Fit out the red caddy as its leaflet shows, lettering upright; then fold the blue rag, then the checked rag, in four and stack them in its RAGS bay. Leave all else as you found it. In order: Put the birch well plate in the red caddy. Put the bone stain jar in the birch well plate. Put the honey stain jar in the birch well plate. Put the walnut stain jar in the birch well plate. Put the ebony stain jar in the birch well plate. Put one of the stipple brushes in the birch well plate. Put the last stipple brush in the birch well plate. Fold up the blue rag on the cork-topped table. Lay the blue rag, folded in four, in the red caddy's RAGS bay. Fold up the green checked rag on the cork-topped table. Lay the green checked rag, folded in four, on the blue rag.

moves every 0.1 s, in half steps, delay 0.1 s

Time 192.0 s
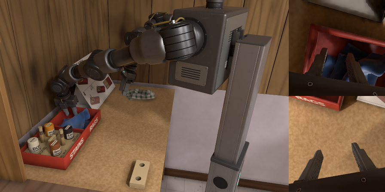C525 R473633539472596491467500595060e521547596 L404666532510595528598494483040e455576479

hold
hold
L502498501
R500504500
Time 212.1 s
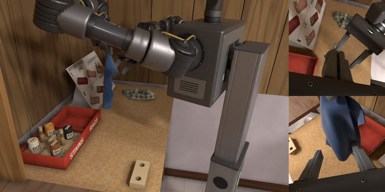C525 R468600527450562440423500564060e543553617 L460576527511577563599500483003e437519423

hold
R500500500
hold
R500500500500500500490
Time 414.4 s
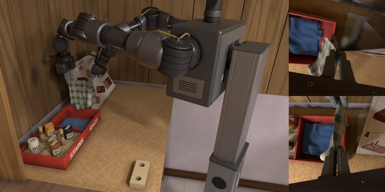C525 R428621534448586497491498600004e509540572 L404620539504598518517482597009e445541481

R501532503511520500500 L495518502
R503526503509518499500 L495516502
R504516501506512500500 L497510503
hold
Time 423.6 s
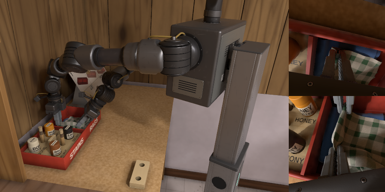C525 R420662499435575487479500598004e508583547 L396663503501600500517500599009e437565466

hold
hold
R505502498
hold
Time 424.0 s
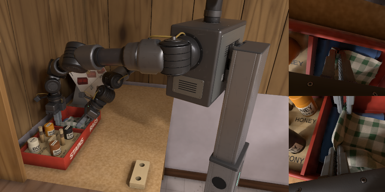C525 R420662499435575487479500598004e508583547 L396663503501600500517500598009e437565466

hold
hold
hold
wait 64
R509486516499502497500 L498480516
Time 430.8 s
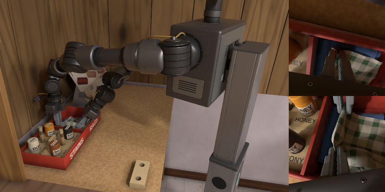C525 R420662499435575487479500598004e508583547 L396663503501600500517500599009e437565466

R512470537500504496500e495472541 L501460532506500502500
R513458550500506494500e493460547 L503446544508500501500
R514456552503506493500 L504444546508498501500
R514454554504508491500 L505442549506498500500
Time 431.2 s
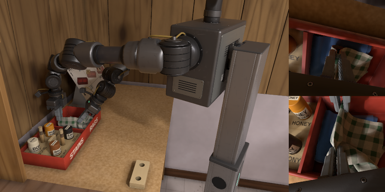C525 R421657505437576488482500598004e507579554 L396657508501600503517497598009e437561467

R513452556504508491500 L504440551508500501500
R513450556504510491500 L506440552509500499500
R514448559505510491500 L506440552509500499500
R513450556505510491500 L505442549509500499500
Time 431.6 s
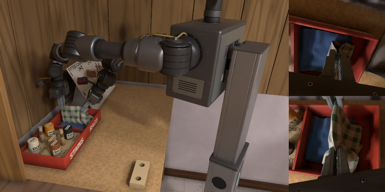C525 R423647516440580494489499599004e507571562 L398645518502600508517492598009e438554470

R512452554505510491500e500452523 L504442546508500501500
R511452549505510491500 L505446544506498500500
R510454547507510492500 L503446542506498500500
R511458545507510494500 L504448540509500499500
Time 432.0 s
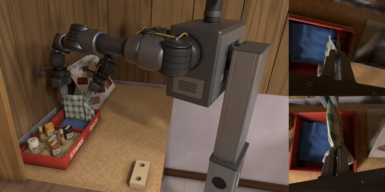C525 R425637527444583500495496600004e507562568 L400634528502599513517486598009e441549475

R511464545507510494500 L504452540509500499500
R510482540507510498500 L504470536506500500500
R508500531508510501500 L503488531504500500500
R506508519 L499496519
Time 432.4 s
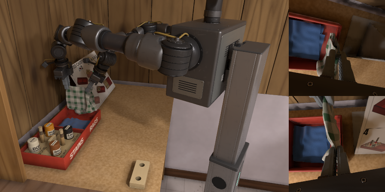C525 R427629536447584508502492600004e508556571 L401626536503598518517481597009e444545479

hold
hold
hold
hold
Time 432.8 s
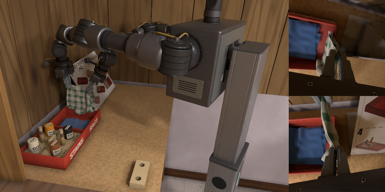C525 R427630538447584511504490599004e508557571 L402626538504598519517480597009e445546482

hold
hold
R504502501500500500500
hold
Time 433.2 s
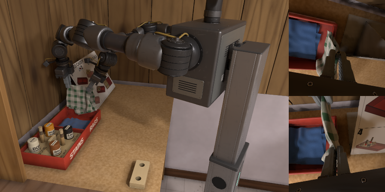C525 R427630538447584511504490599004e508557571 L402626538504598519517480597009e445546482

hold
hold
hold
R503518503 L496514500
R502534505 L496530500
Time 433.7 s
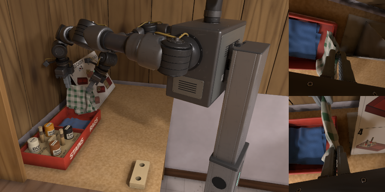C525 R427630538446584510504490599004e508557571 L402626538504598519517480597009e445546482

R503542508 L497540501
R502540505 L496536500
R503538497 L496536494
R503536486499500502500 L495532485499500504500
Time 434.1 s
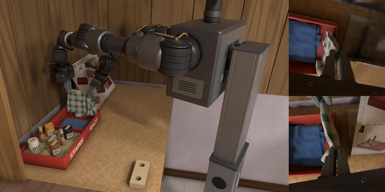C525 R427637539446584510504490599004e508561571 L402633538504598519517480597009e446551483

R500532477 L494528472497500503500
R497528469499498504500e496516481 L490526464495498502500
R495528462497496503500 L488526459495498502500
R496528460497496503500 L489528455493500502500
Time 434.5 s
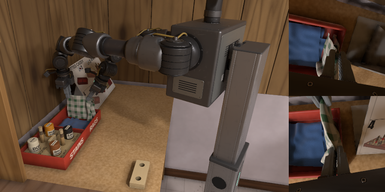C525 R426643534445583509504492600004e508566568 L401640534503598517517483597009e444554480

R497530456494496504500 L489532451493500502500
R496532454494494504500 L489534451493500502500
R494532455496494505500 L489532451492500503500
R495532451495494507500 L489532451490500503500
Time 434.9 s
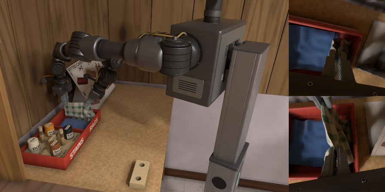C525 R425649526442582504501495600004e507571564 L400647525503599513517487598009e441557474

R497530452495494507500 L489534451490498503500
R498530454495494507500e500524477 L488536453492500503500
R497528458496494505500e499518474 L488532457492500503500
R497526463497494503500 L490528460493500502500
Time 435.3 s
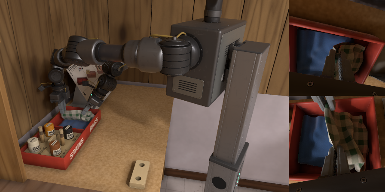C525 R423655516439579499497499600004e507576558 L398654515501600507517493598009e439560470

R497524463499494504500 L490526464495500502500
R498522467 L489524466495500502500
R499520468500498504500 L490522469495498502500
R500518472501498503500 L490520470495498502500
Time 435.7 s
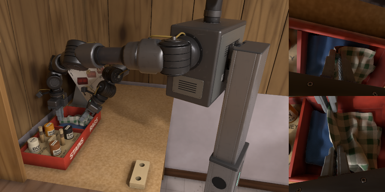C525 R422660509437577496493500600004e507580552 L397660508501600503517497598009e438564468

R503514482 L493514480
R503506493500498500500
hold
hold
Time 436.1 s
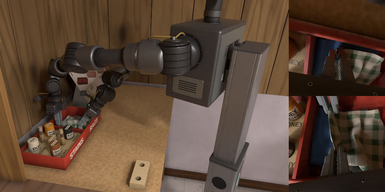C525 R421662504436577495492500600004e507582548 L396663504501600500517500599009e438565467

hold
R504502491499496502500 L494498498
R503502482501492503500
R501502479501490503500 L494500498
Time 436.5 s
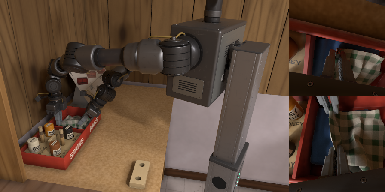C525 R421662504436576494491500600004e507582548 L396663504501600500517500599009e438565467

R503502480499490502500 L494500498
R505502487
R505502493500496500520 L496498500499500502515
hold
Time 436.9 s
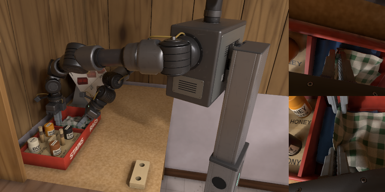C525 R421662501435575490486500599004e507583547 L396663503501600500517500599009e438566466

R505500498
L498498499
R500498500 L500496500
R504486500 L501486498
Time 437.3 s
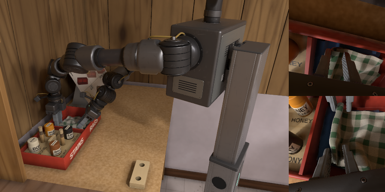C525 R421662500435575490485500599024e507583548 L395663503500600500517500599024e438566467

R509472499 L499474497
R511460498 L499466497
R513452499 L501464496
R515440499 L501454498
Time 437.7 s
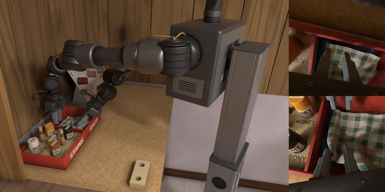C525 R423657500435575490485500599024e507580551 L395659503500600500517500599024e437562465

R518428504500500500509 L503446499500500500503
R534430517502498494500e498448546 L503438503
R552440537504494489527 L506438507502502501515
R575456562505488481500 L510440512500504504500
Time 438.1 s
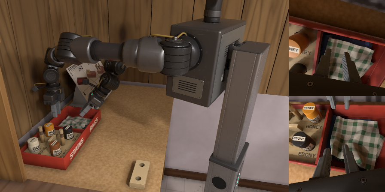C525 R427644501436576490484500599027e506572558 L395648503499600500517500599027e435554461

R592470584507486475528e524456595 L513444516502504507521
R603476596508484473500e532450597 L517448523502504511500
R603478595508484473521 L518452526503506514528
R603478595508484473500 L520454527503506514500
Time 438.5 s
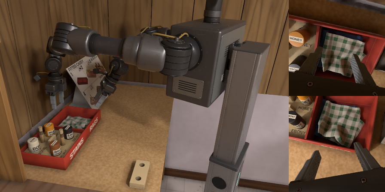C525 R445636517449585488475498597069e511562577 L398636506494600501519500598060e434545457

R604478593509484471519 L522456527503506514526
R600476591509486471500e546454575 L521458529504506512500
R592478584507486475509e545458562 L520462527502506511515
R575484569506488479500e541468550 L515470523503506510500e503484503
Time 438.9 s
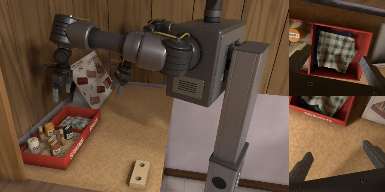C525 R466631535466593489464498593103e520554594 L402627512484599504524499597100e434538456

R554490548504492484500e530478535 L513478518502504507500e505482504
R529494526502496490500 L505488508500502504500e504486501
Le503490503
R502502501
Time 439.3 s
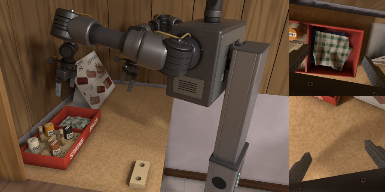C525 R477628546476597490458500591110e527549602 L404622516479598506527500596110e435534456

hold
hold
R502500501 L504504506501486496494
L508510512505468491484
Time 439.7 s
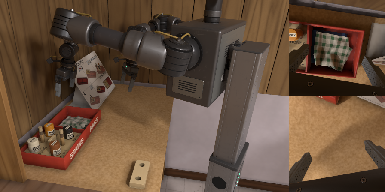C525 R477628546477597490458500591110e527549602 L404622516479598506527500596110e435534457

L513518518507454488500
L511522521508446486479
L513524522506442483500
L513522522508442484490e506526524
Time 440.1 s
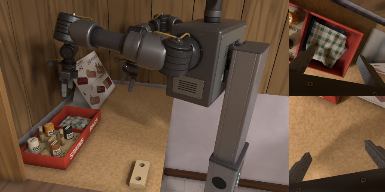C525 R477628546477597490458500591110e527549602 L406626519485599504497495600083e435539461

L514524520508442484500e507522522
L512522519508442484489e507528522
L512524519508440484500
L512526519508442484495
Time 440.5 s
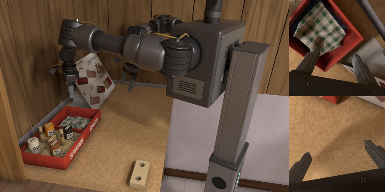C525 R477628546477597490458500591110e527549602 L409630523495600506455492589062e437545466

L511536521508444486500
L512544526504446489495
L512552526503448493500
L512556524502448494496
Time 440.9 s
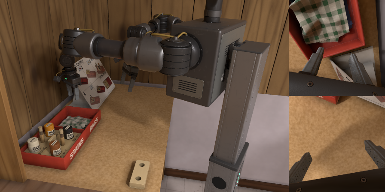C525 R477629546477597490458500591110e527549602 L411638528502599510423495563052e438553469

L509560521502448494500
L508558518504452495500
L506550513504460495500
L505538510501470496500
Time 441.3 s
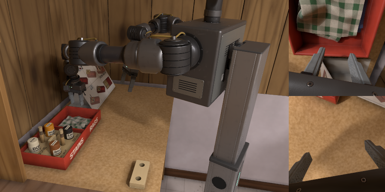C525 R477628546477597490458500591110e527549602 L413650532502599512405498531048e441563473

L503520508501482498500
L503506503500494500503
hold
hold
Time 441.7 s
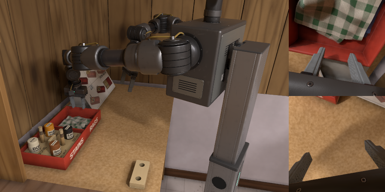C525 R477629546477597490458500591110e527549602 L414655534502599514401500516048e442567475

hold
L498500499500500500495
hold
hold
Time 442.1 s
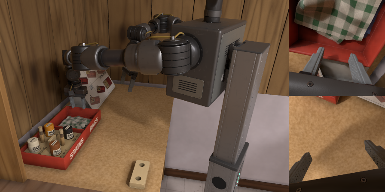C525 R477628546477597490458500591110e527549602 L414655534502599513401500517047e442567475

hold
L502520501
L502542501
L502556501
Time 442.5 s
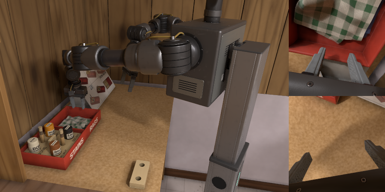C525 R477628546477597490458500591110e527549602 L414656534502599513401500517046e443568476

L499554502
L499542502
L500528500502500501500
L500518500
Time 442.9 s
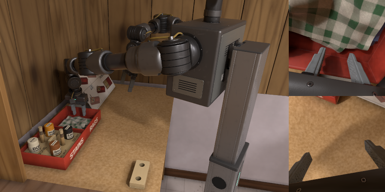C525 R477629546477597490458500591110e527549602 L414667534502599513401500517046e447575480

L500516500
L500512500
L500510500
L500508500
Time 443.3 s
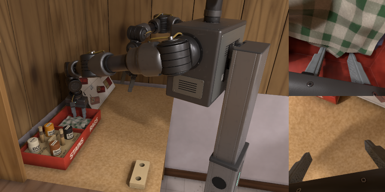C525 R477628546477597490458500591110e527549602 L414670534502599514401500517046e449577481

hold
L500508500500500500492
hold
hold
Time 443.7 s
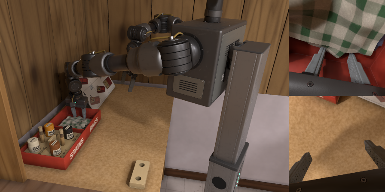C525 R478628546477597490458500591110e527549602 L414670534502599514401500517046e449578482

hold
L497508501499500502492
hold
hold
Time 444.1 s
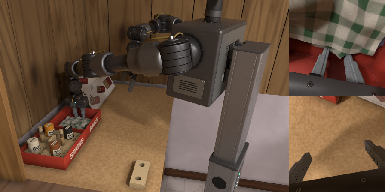C525 R478628546477597490458500591110e527549602 L414670534503599514401500517031e450578482

hold
L497508501500500500490
L497508501500500500490
hold
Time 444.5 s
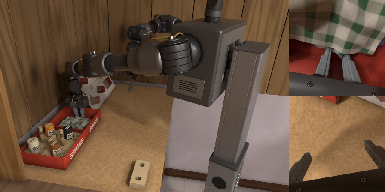C525 R478628546477597490458500591110e527549602 L414670534503599514401500517021e450578483

hold
L498508499501500503493
hold
hold
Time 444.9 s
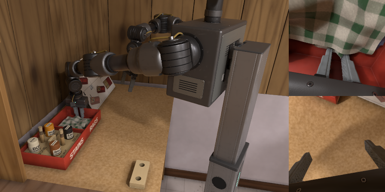C525 R478628546477597490458500591110e527549602 L414670534502599514401500517021e450578483

L496508499500500500500
L498508499500500500493
L498508499
L498508499500500500503
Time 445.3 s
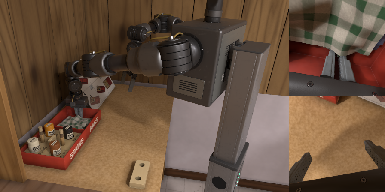C525 R478628546477597490458500591110e527549602 L414670534502599514401500517006e450578482

hold
L498508499500500500495
hold
hold
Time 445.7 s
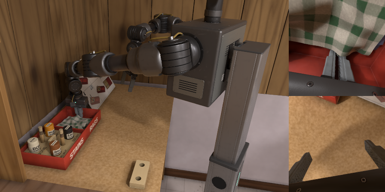C525 R477628546477597490458500591110e527549602 L414670534502599514401500517008e450578483

hold
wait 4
L496500500
L491494501
L485494501e511496517
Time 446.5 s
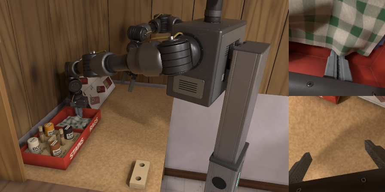C525 R478628546477597490458500591110e527549602 L414670534502599514401500517003e450578483

L482492502e522500532
L480496503e532508535
L477496504e529512530
L476498506
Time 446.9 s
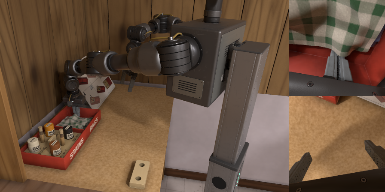C525 R477628546477597490458500591110e527549602 L410669535503599514401500517003e454578488

L477498504
L476500502
L478500500
L487500500
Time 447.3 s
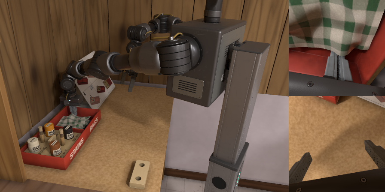C525 R477628546477597490458500591110e527549602 L405668536503599514401500517003e456580490

hold
hold
hold
hold
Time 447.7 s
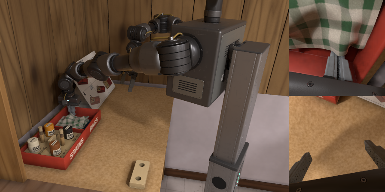C525 R477628546477597490458500591110e527549602 L404668536502599514401500517003e456580489

L502502501500500500514
L502504501500500500513
hold
L500502500
hold
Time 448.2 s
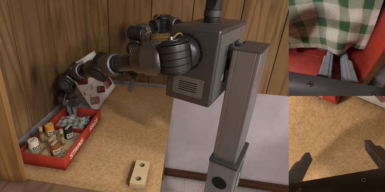C525 R477628546477597490458500591110e527549602 L404669536502599514401500517016e456581489

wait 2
L500498500
L500486500
L499474502
L501466503e487466500
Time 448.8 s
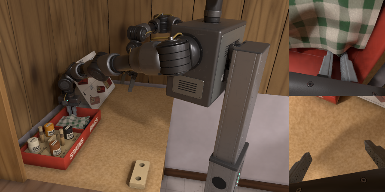C525 R477629546477597490458500591110e527549602 L404668536502599514401500517016e456580490

L502466501e484464496
L501466498
L501466498
L503458497
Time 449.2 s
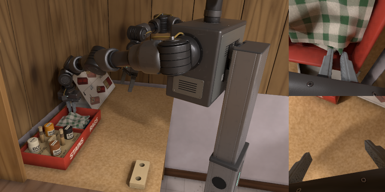C525 R477629546477597490458500591110e527549602 L404662536502599514401500517016e453573489

L506450496
L507442494
L507438492
L507442492
